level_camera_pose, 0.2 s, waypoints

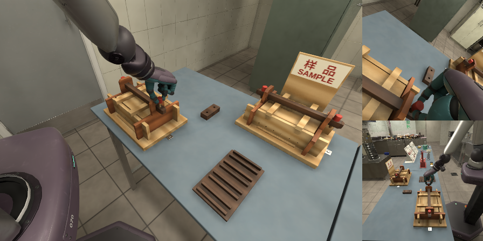R -67 328 473, -2 100 5, 72 -2 70, 5, tips 16 32 124, 16 59 126, 7 45 63, -10 42 56, -22 41 51. Base. Camera 487, 0 67 74, 100 0 0
R483582368498600505572498570005t500500500i500500500m500500500r500500500l500500500 B500500500

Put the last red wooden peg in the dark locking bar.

R483585368498600505571498570000t501509497i502490497r501499500l501500500
